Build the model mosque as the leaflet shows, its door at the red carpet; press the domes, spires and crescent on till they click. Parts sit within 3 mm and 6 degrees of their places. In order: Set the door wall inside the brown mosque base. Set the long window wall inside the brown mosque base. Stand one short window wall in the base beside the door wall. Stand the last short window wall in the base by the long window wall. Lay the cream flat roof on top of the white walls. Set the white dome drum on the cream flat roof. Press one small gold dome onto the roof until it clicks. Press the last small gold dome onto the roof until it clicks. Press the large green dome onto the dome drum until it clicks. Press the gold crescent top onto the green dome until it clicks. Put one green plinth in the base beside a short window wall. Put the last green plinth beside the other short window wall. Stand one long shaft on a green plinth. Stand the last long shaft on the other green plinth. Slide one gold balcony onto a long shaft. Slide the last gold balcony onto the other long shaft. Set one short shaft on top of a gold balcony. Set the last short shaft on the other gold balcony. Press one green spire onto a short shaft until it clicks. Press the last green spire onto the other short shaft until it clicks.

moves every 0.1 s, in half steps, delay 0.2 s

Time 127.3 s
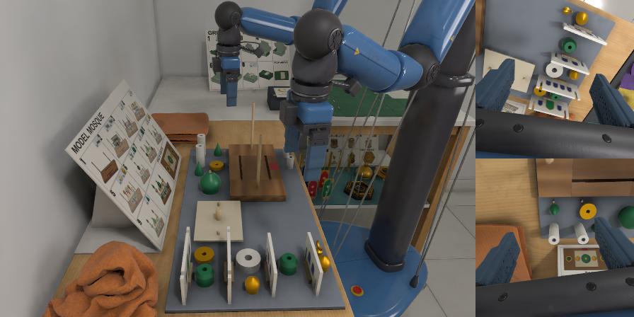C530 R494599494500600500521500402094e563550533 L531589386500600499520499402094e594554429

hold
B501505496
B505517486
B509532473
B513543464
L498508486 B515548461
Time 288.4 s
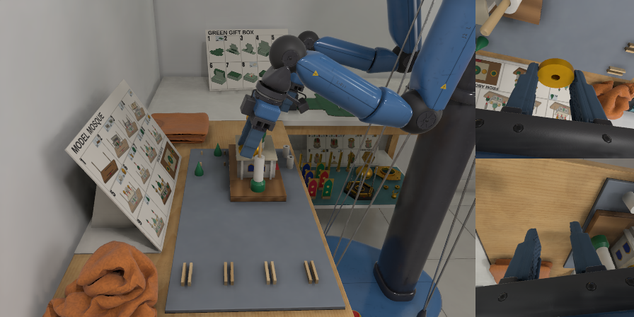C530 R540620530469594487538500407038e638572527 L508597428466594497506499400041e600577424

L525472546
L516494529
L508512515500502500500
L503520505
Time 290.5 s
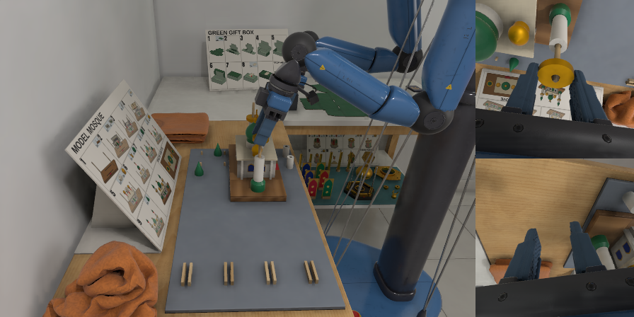C530 R539620529469594487538500407038e638572527 L514608439466594498503499400041e609577424

L502524501500500500514
L502512501
L502506501
hold
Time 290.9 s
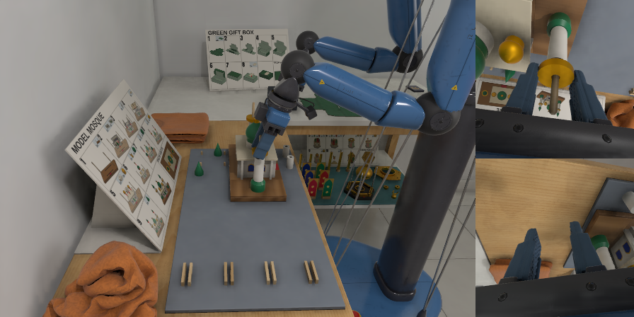C530 R539620529469594487538500407038e638572527 L514614439466594498503499400040e611577423

hold
hold
hold
hold
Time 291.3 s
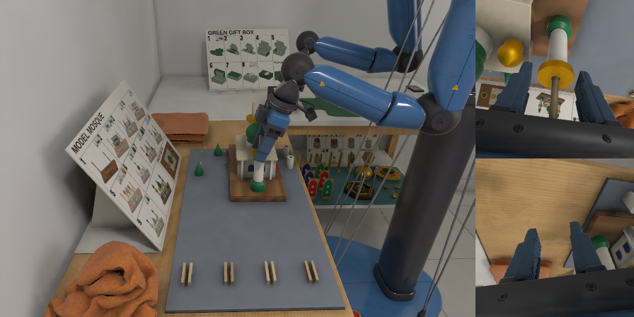C530 R539620530469594487538500407038e638572527 L514615439466594498503499400055e611577423

R501504485 L500480500
R501508465 L498462499
R503514440 L484458497500506500500
R503520421 L467464493500516500500
R503522410 L446486486500524500500
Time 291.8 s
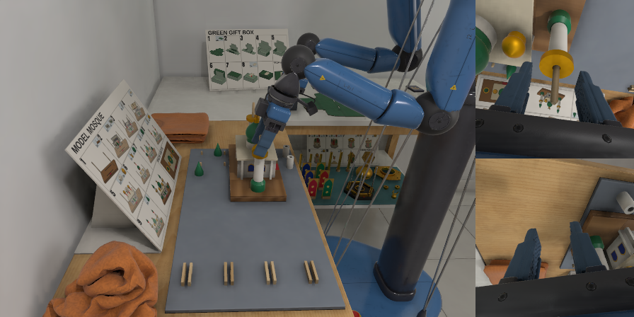C530 R540622522469594488538500407038e639572532 L513608439466594499501499400055e608577424

R502522408 L430508483500530500500
R502522406 L425520477500534500500
R503522404 L429522472500536500500
R504522406 L438522466500534500500
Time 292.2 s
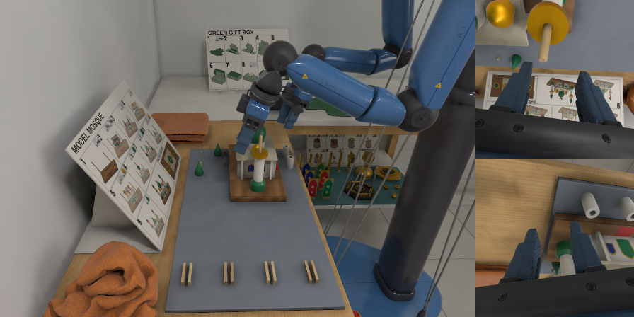C530 R541628499469594488538501407038e633573542 L497609435467594508476499403055e595576425

R505522409 L444520458500534500500
R505518417 L449520451500534500500
R503514429 L452520448499534502500
R502510450 L456522443499536502500
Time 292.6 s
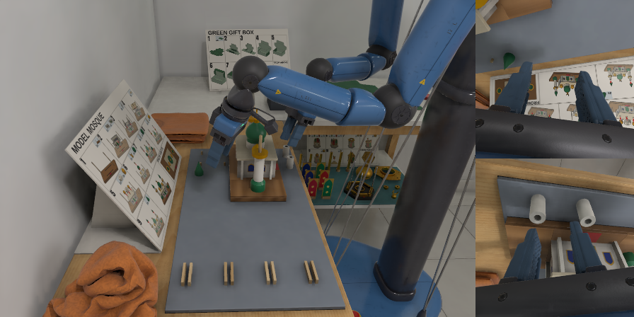C530 R542632481468594488538501407038e621576543 L485614425471594516451500413055e582573422

R501506471 L460522442500534500500
R500504487 L465518446500530500500
L472514452499526502500
L482510465499518502500
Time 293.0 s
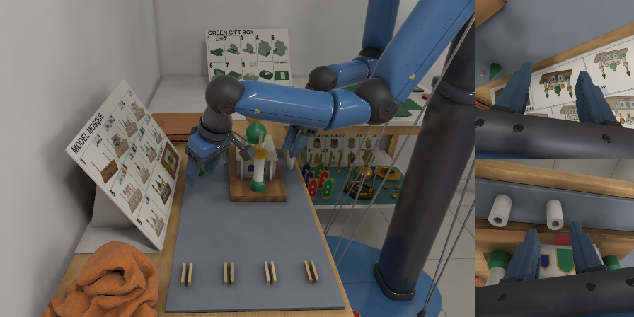C530 R542634475469594488538500407038e617577540 L476619413475594523431500428055e570567415

L491506478500512500500
hold
L499498497
hold
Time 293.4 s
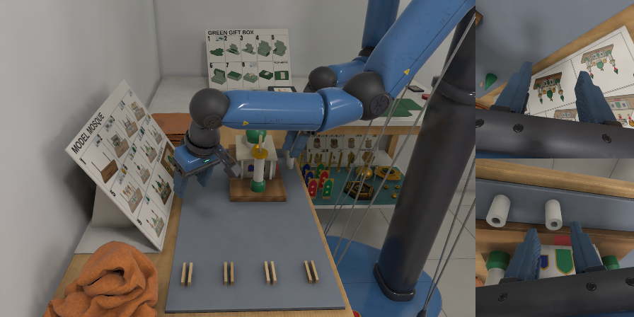C530 R542634475469594487538500407038e617577540 L474620409477594525426500433055e565564412

hold
R500510500
R501522498
R501530498
R500532500
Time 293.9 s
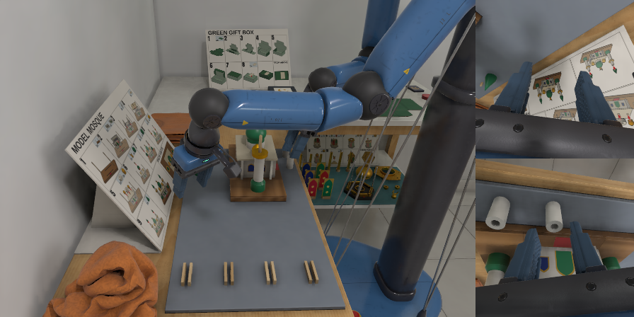C530 R542637475469594487538500407038e617577540 L474620409477594525426500433055e565564412

R500524500
R500512500500500500462
R500506500
R502504501
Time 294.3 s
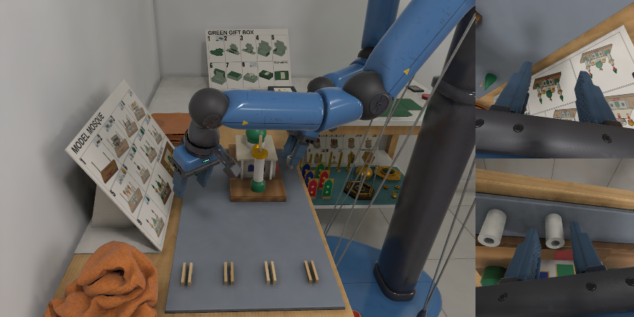C530 R542642475469594487538500407037e616577540 L474620409477594525426500433055e565564412

hold
L500500500
hold
hold
hold
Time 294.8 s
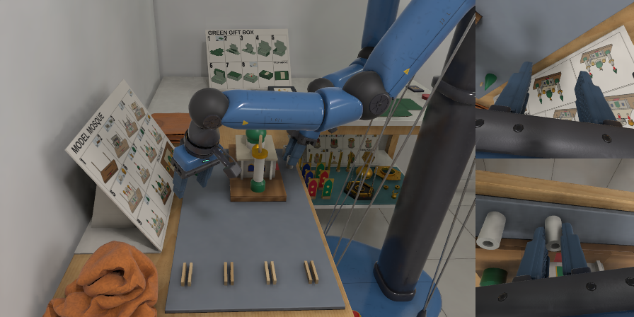C530 R542642475468594487538500407019e616577540 L474620409477594525426500433055e565564412

hold
R500482500
R499460497
R487436483500498500500
R474420466500496500500
R465418452500494500500
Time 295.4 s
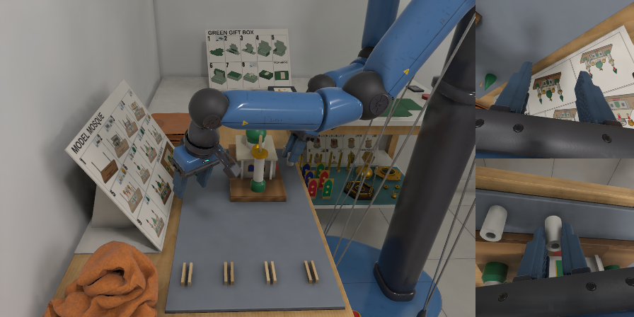C530 R541634473469594487539500408019e615577539 L474620409477594525426500433055e565564412

R460424444500492500500
R457426441501492498500
R455426438501492498500
R457426441500492500500
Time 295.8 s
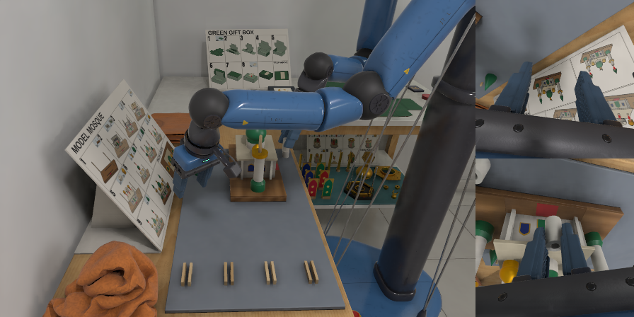C530 R532616462470594485543500410019e605577528 L474620409477594525426500433055e565564412

R458428442500492500500
R458428442500492500500
R458428444500492500500
R462434449500492500500
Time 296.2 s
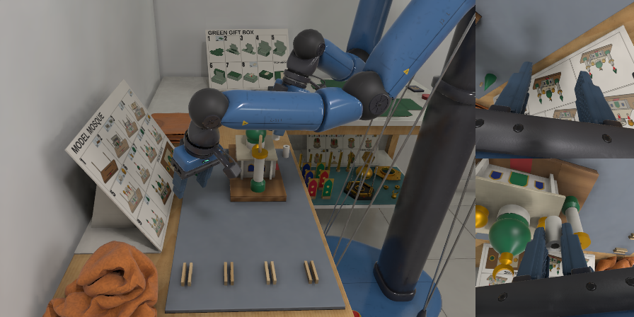C530 R523600449471594484549500413019e591574513 L474620409477594525426500433055e565564412

R468446458500494500500
R476468471497496501500
R486490485
R496510494
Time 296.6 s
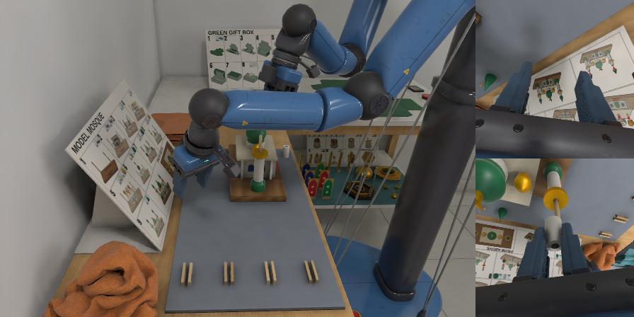C530 R516589440472594483553500415019e582569503 L474620409477594525426500433055e565564412

R500520500
R502514501
hold
hold
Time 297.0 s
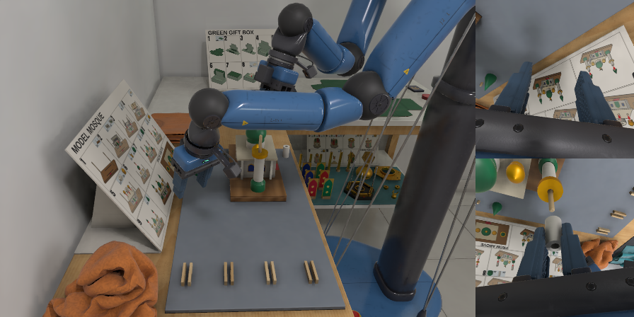C530 R515592439472594482553499415019e582569503 L474620409477594525426500433055e565564412

hold
R498516499502500501500
R498530499
R500530500
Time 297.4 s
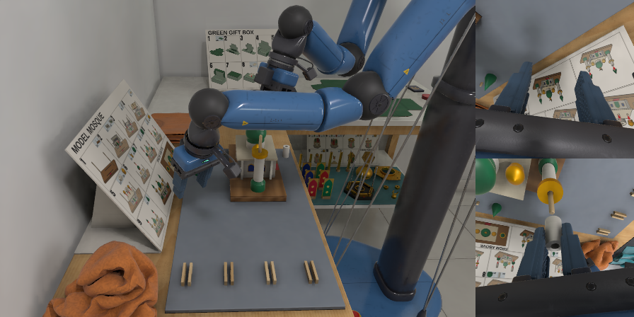C530 R515593438471594482553500415019e582569503 L474620409477594525426500433055e565564412

R500522500
R500512500
hold
hold
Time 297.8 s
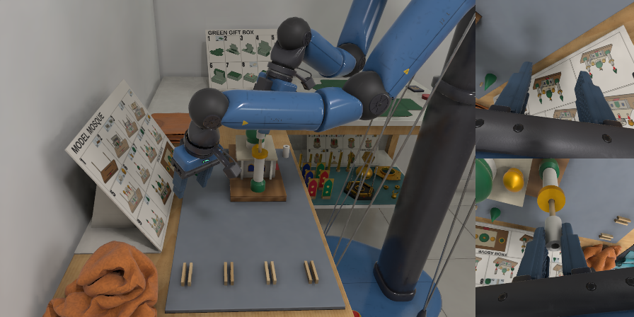C530 R515598438471594482553500415019e583570504 L474620409477594525426500433055e565564412

R500514500
R500528500
R500538500
R500538500
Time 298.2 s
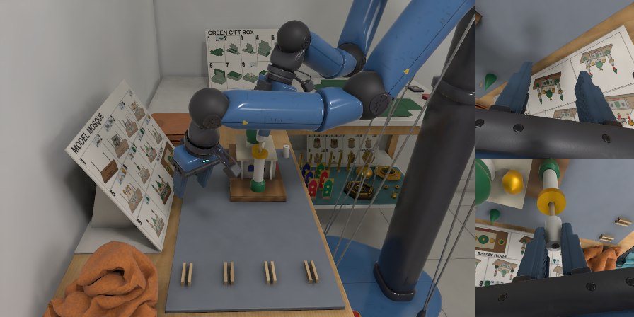C530 R515602438471594482553500415019e584570505 L474620409477594525426500433055e565564412

R500530500
R500518500500500500515
R500508500500500500514
R500504500
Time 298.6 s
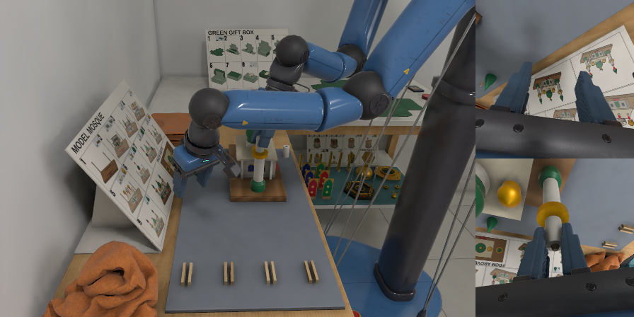C530 R515608438471594482553500415019e585571506 L474620409477594525426500433055e565564412

hold
hold
hold
hold
hold
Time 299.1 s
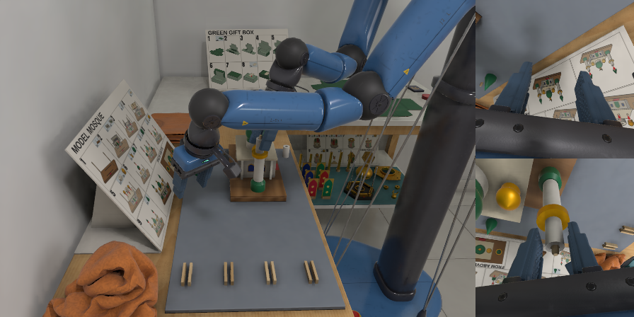C530 R515609438471594482553500415033e585571506 L474620409477594525426500433055e565564412

R516492508
R533484520
R554478533
R571478547500500500505
R565500564501502498500
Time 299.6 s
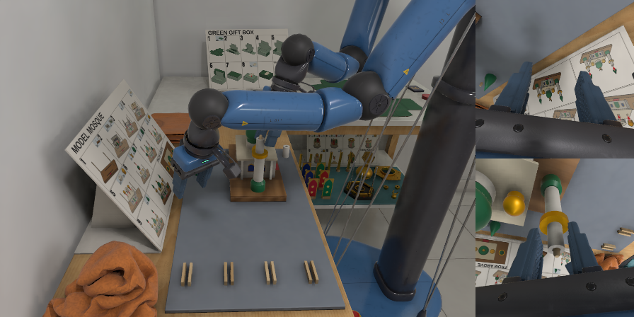C530 R523605444471594482553500415033e590573511 L474620409477594525426500433055e565564412

R548526577501506498500
R531546582500508500500
R522554584500510500500
R520558585500510500500
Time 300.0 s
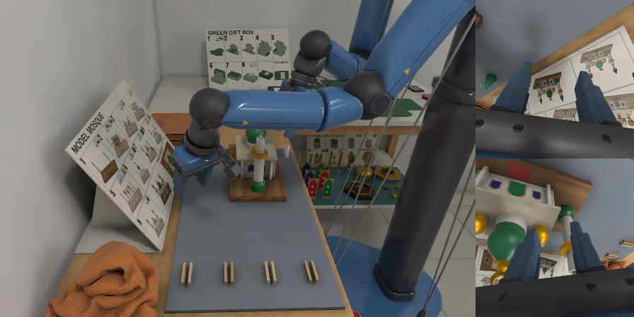C530 R533610458471594483550500413038e602577525 L474620409477594525426500433055e565564412

R521558583502510501500
R521558583502510501500
R519556580500508500500
R519552574500508500500
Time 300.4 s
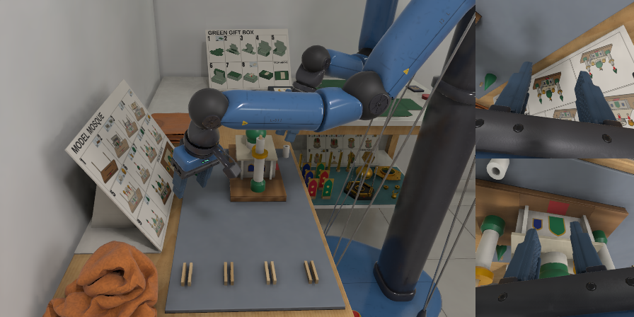C530 R537623477470594486543500410038e615577537 L474620409477594525426500433055e565564412

R514544564502508501500
R510530546502506501500
R508518526
R504508512
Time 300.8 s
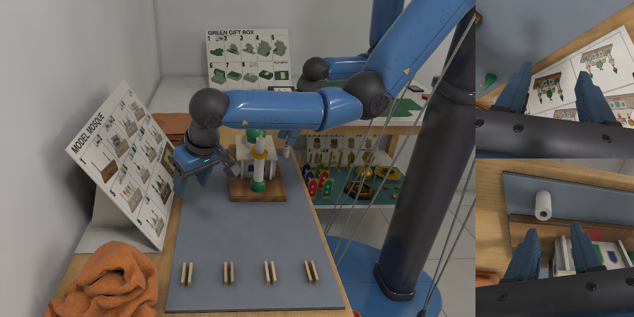C530 R540633491469594488538500408038e625575543 L474620409477594525426500433055e565564412

hold
hold
hold
R500512500
R501524498
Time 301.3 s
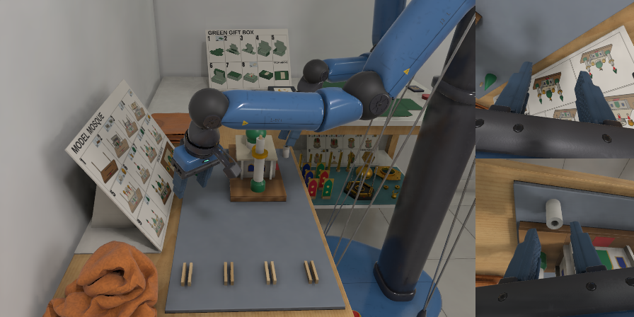C530 R541633492469594488538501408038e627575543 L474620409477594525426500433055e565564412

R501532498
R501534498497500501500
R500524500
R502514501500500500462
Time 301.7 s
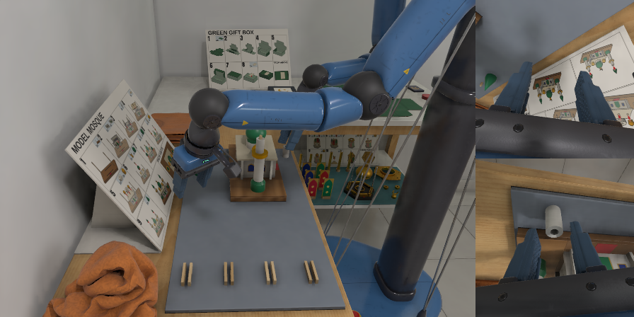C530 R541640492469594487538500408038e626575543 L474620409477594525426500433055e565564412

hold
R500502500
hold
hold
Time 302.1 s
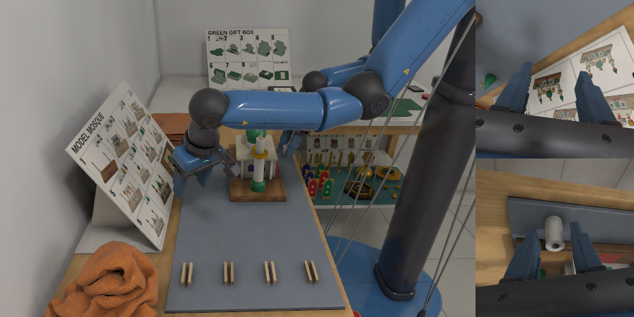C530 R541642492469594487538500408026e626575543 L474620409477594525426500433055e565564412

hold
R500500500
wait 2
R500480500
R498458499501502498500
R487434502503502492500
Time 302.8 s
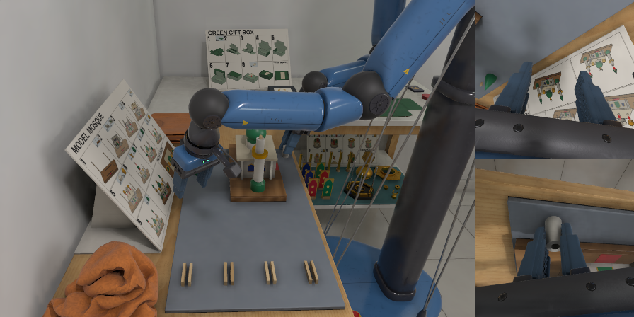C530 R541642492469594487538500408018e626575543 L474620409477594525426500433055e565564412

R472414503504502487500
R460408506509504480500
R453410507510506478500
R447410507505506485500
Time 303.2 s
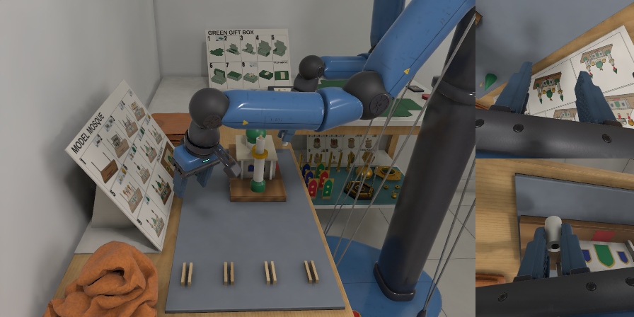C530 R536623493477597491536500407018e619577537 L474620409477594525426499433055e565564412

R445408507502504494500
R443408506501504504500
R444410504497506514500
R448420504494506519500
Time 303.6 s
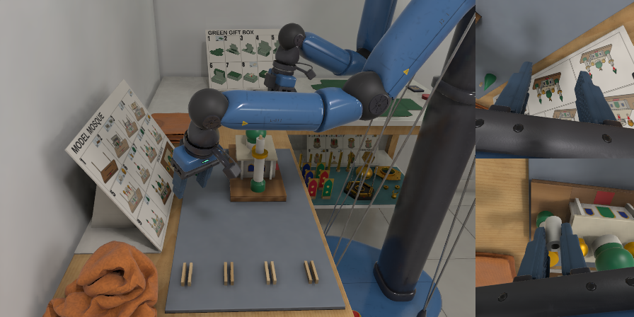C530 R523603494482598494533500406018e602577528 L474620409477594525426500433055e565564412

R455434502494504519500
R468460500496502513500
R481488500497502508500
R492508499
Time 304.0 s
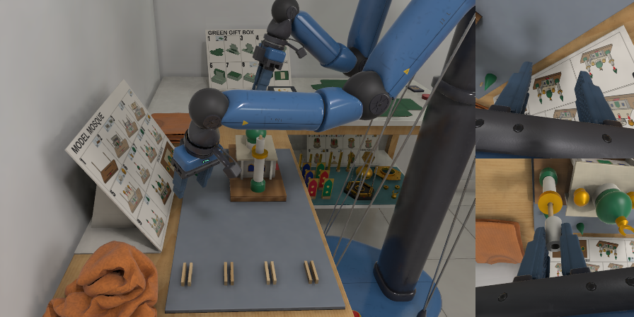C530 R514590495470595491530500405018e595576526 L474620409477594525426500433055e565564412

R500518500499500502500
R502514501
hold
hold
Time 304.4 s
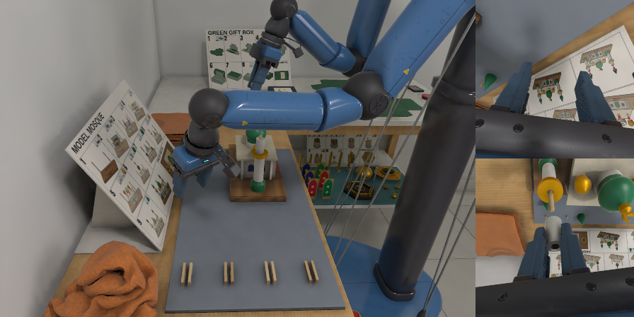C530 R513592495468594490529500404018e597577526 L474620409477594525426500433055e565564412

hold
R500516500
R500530500502500501500
R500530500
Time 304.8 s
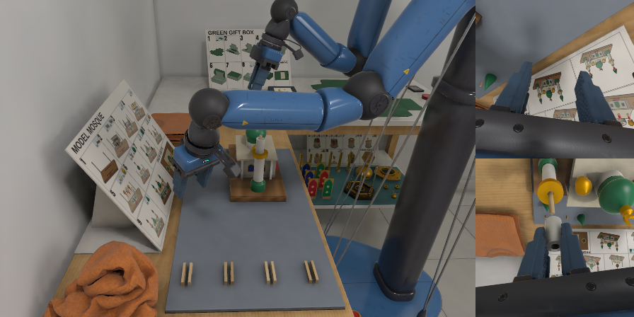C530 R513594495468594490529500404018e597577527 L474620409477594525426500433055e565564412

R500522500
hold
R502502501
hold
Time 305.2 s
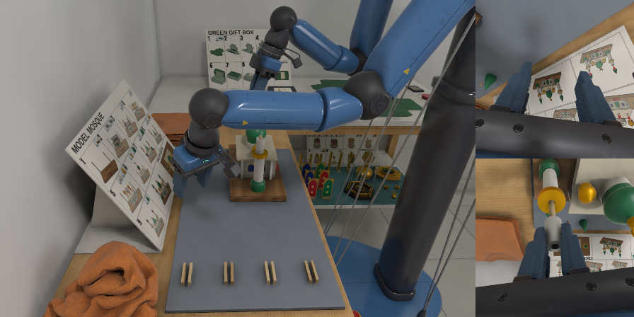C530 R513598495468594491529500404018e599577528 L474620409477594525426500433055e565564412

R500500500
R500502500
R500512500
R500526500
R500536500
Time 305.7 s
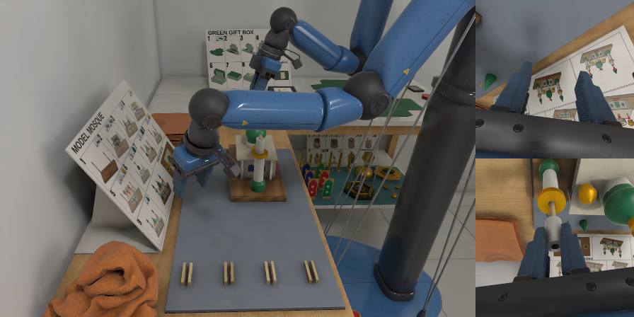C530 R513600495468594491529500404018e600577528 L474620409477594525426500433055e565564412

R502538501
R502530501
R500516500500500500515
R500508500
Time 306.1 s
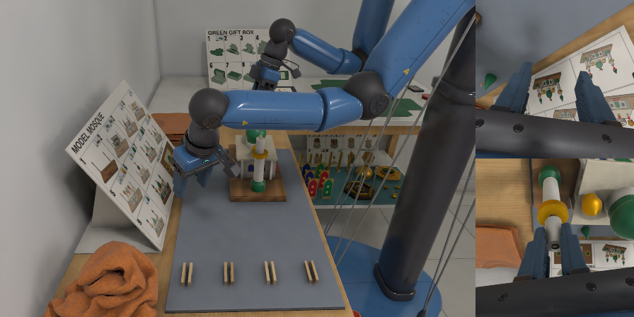C530 R513608495468594491529500404018e603577529 L474620409477594525426500433055e565564412

hold
hold
hold
R500500500
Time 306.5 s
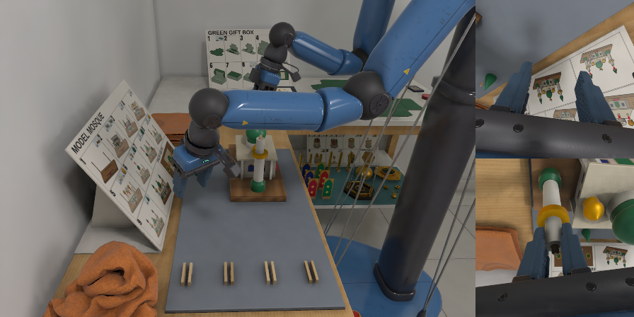C530 R513608495468594491529500404033e603577529 L474620409477594525426500433055e565564412

hold
hold
R487494496
R467488491
R444482483
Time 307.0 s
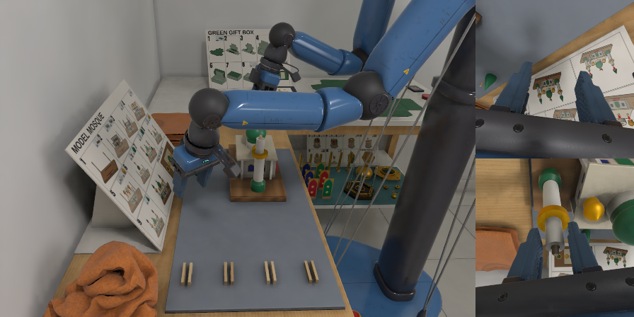C530 R511608494468594491529500404033e602577529 L474620409477594525426500433055e565564412

R427478478500498500511
R427496480500490500500
R437522487500482500500
R452548499499476502500
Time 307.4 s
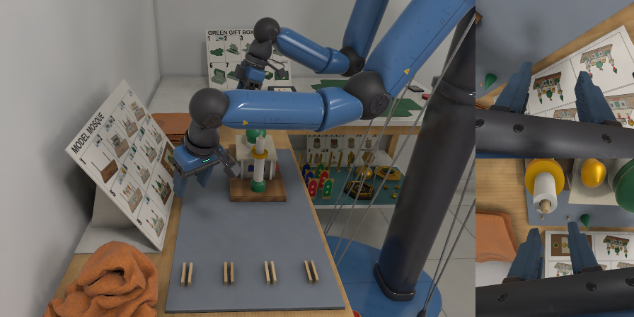C530 R497605490468594490532500405041e588575523 L474620409477594525426500433055e565564412

R465564505499470502500
R472572507500468500500
R475572506500468500500
R477564507499472502500
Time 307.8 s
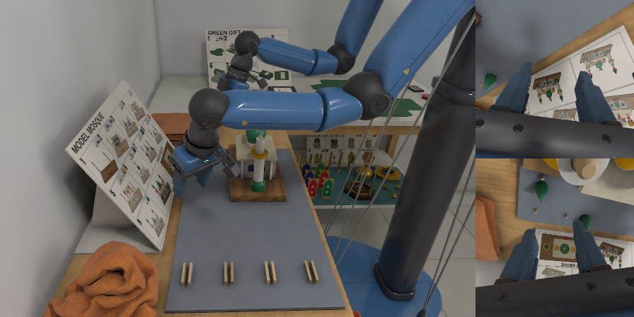C530 R488618490472594483552500414044e582573523 L474620409477594525426500433055e565564412

R481554506499478502500
R488538504500484500500
R493522502500490500500
R497510501
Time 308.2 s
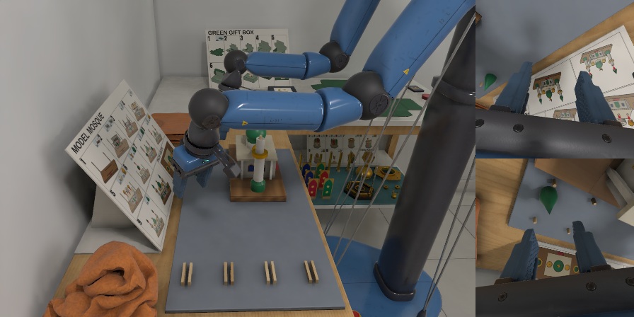C530 R484630491475594478566500425044e577572523 L474620409477594525426500433055e565564412

hold
hold
R502516501
R500536500
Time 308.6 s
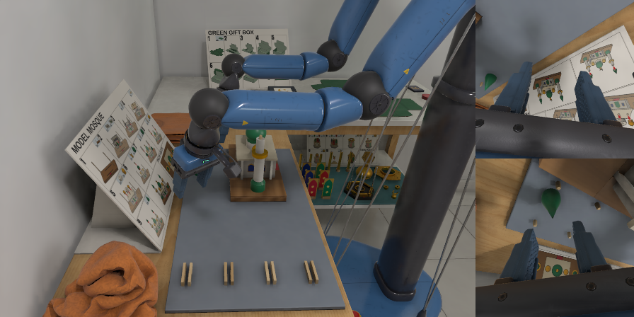C530 R483632491475594478567500426044e576571523 L474620409477594525426500433055e565564412

R500548500
R500550500
R500540500
R500524500499500502460
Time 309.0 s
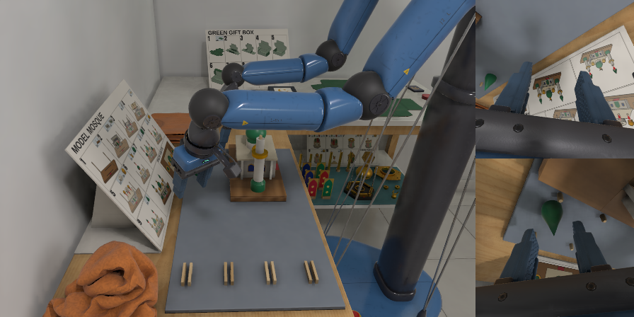C530 R483641491475594478567500426044e575571523 L474620409477594525426500433055e565564412

R502510501499500502460
R502504501500500500460
hold
R500500500500500500464
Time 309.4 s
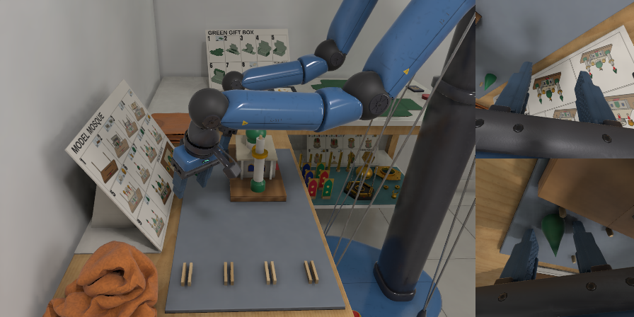C530 R483645491475594477567500426029e575571523 L474620409477594525426500433055e565564412

hold
hold
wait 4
R500480500
R500454500
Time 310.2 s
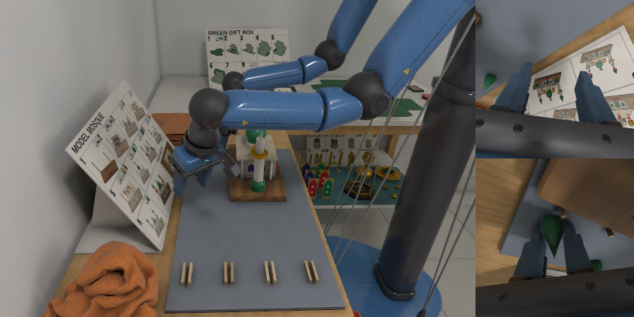C530 R483645491475594477567500426025e574571523 L474620409477594525426500433055e565564412

R503426499
R504406499
R517400499500502500500
R535402501501506498500
